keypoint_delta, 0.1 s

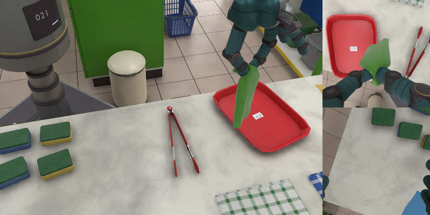R -494 521 302, 0 100 0, 79 0 62, 202, tips 0 -119 232, 37 116 235, 0 116 235, -37 116 235. L 238 530 663, 3 100 -3, -89 1 -46, 0, tips 0 14 233, 37 -164 206, 0 -14 235, -37 -163 206. Camera 797, 0 72 69, 100 0 0

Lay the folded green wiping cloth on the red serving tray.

R499500500501500500501500501t500500500i500500500m500500500r500500500 L539503515513498486520496491t500473486i500500500m500541478r500500500
